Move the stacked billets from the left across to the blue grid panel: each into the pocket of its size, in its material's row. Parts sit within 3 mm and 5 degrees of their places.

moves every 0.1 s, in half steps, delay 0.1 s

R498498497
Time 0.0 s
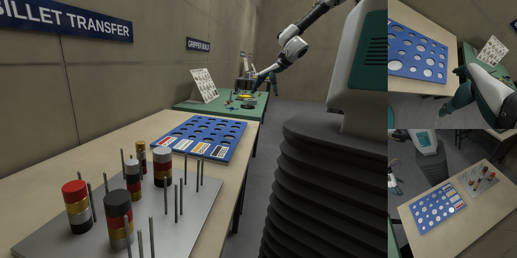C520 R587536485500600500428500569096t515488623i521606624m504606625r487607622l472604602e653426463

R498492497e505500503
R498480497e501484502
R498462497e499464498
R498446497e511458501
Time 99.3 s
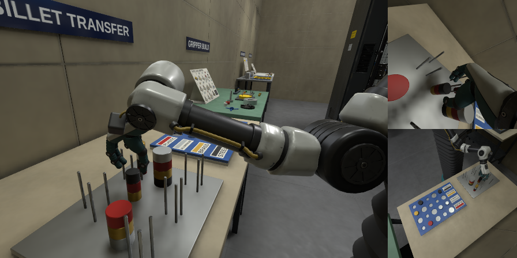C520 R465561352508598517408500539050t516514624i523580625m506580626r490540566l478539559e559534319

R503510500t499506500i500494500m500494500
R503522500t499512500i500488500m500487500
R503526500i500488500m500487500
R502516499t500511500i500489500m500492500
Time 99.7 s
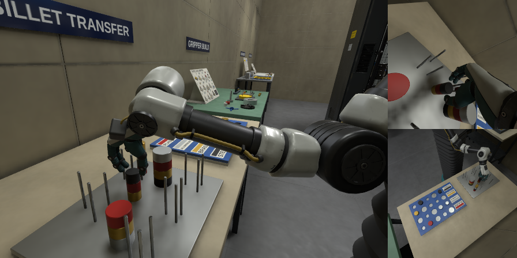C520 R465565352508598517408501539031t515524624i523570625m506569626r490540566l478539559e560535319

R502506496t500499500i500495500m500495499
R502502496t502515496i499494498m500493497r500500499
Rt504531488i498486495m500485493r500500497l501500498
Rt506543480i497480493m499481491
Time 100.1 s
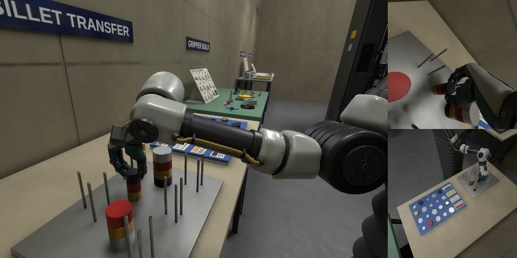C520 R465566352508598517408500539027t515525624i523567625m506566625r490540565l479539559e560535319

Ri498479493m499480491r500500497l501501497
R503494498t506542480i497477492m499478490r500500497
R504474499t505541481r500500497l500500498
R508450504500504500500t505537483i497478492m500480491r500500497l500500498
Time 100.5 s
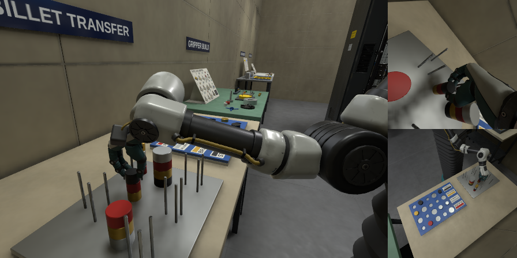C520 R466565352508598517408501539025t515527624i523568625m505566625r490540561l479540556e560535319

R514420514501510502500t504533487i498481494m501483493r500500497l500500498
R528406526501516502500t503529489i498484495m501486494l500501498
R546416545500524500500t502527491m500487495r500501497l500501498
R560436559500532500500t502524492i498486496m499488495l500501498
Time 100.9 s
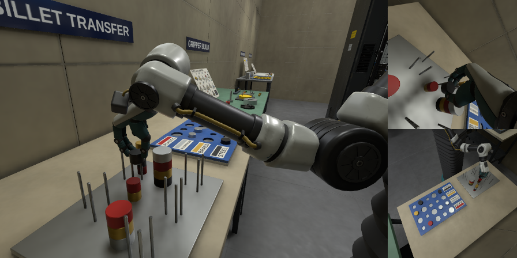C520 R469552356508598517411500546026t515526624i524568625m506566625r490540559l479541553e558534320

R570462572500538500500t501522493i498487496m500489496l500501498
R574478577502540499500t501521493r500501499
R579488580502542499500
R579488580502542499500t502525492i498487496m499488495r499502499
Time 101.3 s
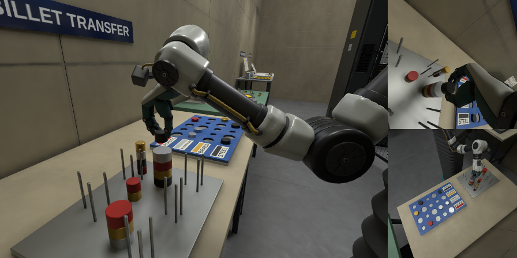C520 R485545372513598514428500570026t515526624i524567625m507566625r490541557l478542551e563537331

R578488579500542500500t503530489i497484495m499485494
R578488579500542500500t503534487i497482494m499484493
R578492579500544497500
R575496575500542497500
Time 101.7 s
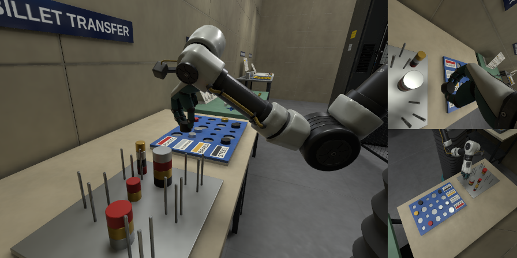C520 R500544388516598509451500587026t515526624i524567625m506565625r490543556l478542551e570538346

R564504564502534499500
R551514549500526500500t503532488
R530512525500516500500t503531489i498483495m500485494
R512502508t503529489i498484495m500486494
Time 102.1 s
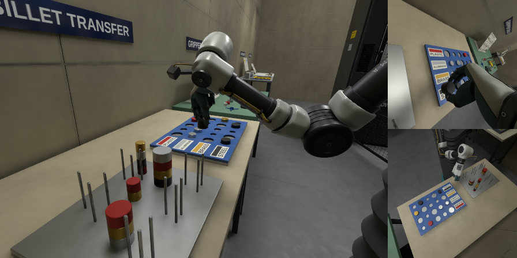C520 R511547399518598505469500595026t515526624i524567625m506565625r490543556l478542551e578538357

Rt503528490m500487495
Rt503527491i498486496
Rm500488495
Rt503526491
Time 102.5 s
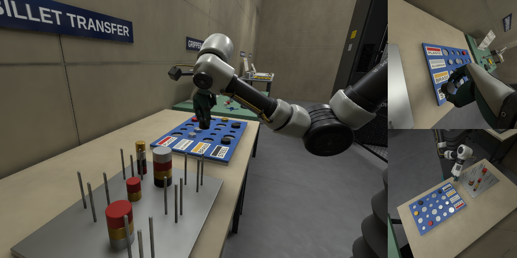C520 R511547399518598506469500595026t515526624i524567625m506566625r490543556l478542551e578538357

Rt502525492
Ri497487496m499488496 B499496502
B498488505
B496478509
B495470512
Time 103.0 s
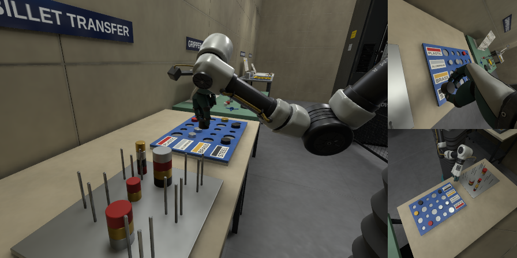C520 R510546400518598506468500595026t515526624i523567625m505566626r490543556l478542551e578538361

B494464515
Rt503526492i498486496m500488495 B494459517
Rt503528490i498485495m500487494 B493457517
B493456518
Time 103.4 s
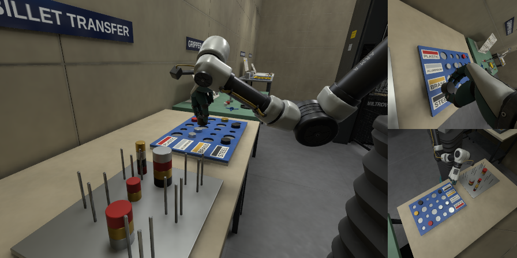C520 R509547412518598507464500593026t515526624i523567625m505566626r490543556l478542551e578538376

B493457518
Rt503530489i498484495 B494460516
Rt503531489m500486495 B494466513
Ri498483495 B495473511
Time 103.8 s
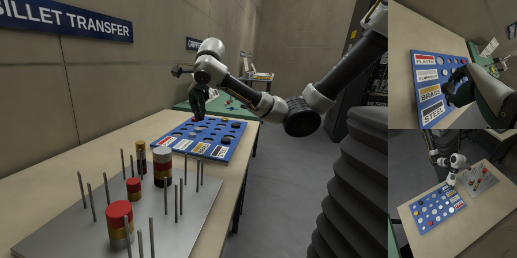C520 R507547424517598507460500592026t515526624i523567625m505565625r490543556l478542551e578538390

B497481508
Rt502529489i498484495m500487494 B499490504
Rt502527490i498485495
Rt502526492m500488495
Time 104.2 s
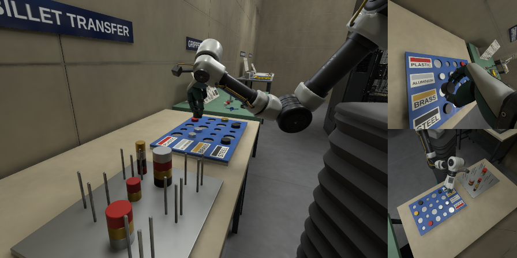C520 R506547429517598508458500591026t515526624i523567625m505565626r490543556l478542551e577538395

Rt502525492i499486496
hold
Rm501489496
hold
